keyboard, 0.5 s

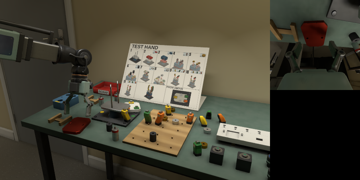R -244 405 831, -9 94 -33, 97 0 -26, 84. Base. Camera 456, -1 35 94, 100 2 0

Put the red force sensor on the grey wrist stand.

> d1 f35 s1
